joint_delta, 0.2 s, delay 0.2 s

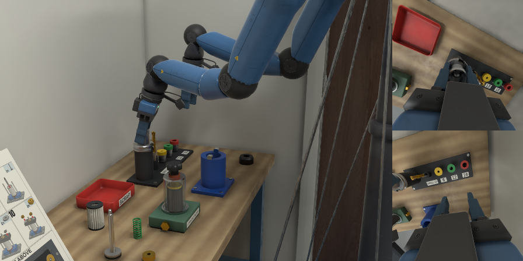R joints -9 16 93 0 -103 3, 549 -145 208, 11 2 -99, 9 -100 -1, 47. L joints -20 22 71 -11 -82 44, 597 68 145, 26 11 -96, 39 -92 0, 38. Torso joints 834. Camera -238 1269 645, 45 -84 -31, -88 -47 -1

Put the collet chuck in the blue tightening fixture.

R497515478499519493500 L500495536503471484462
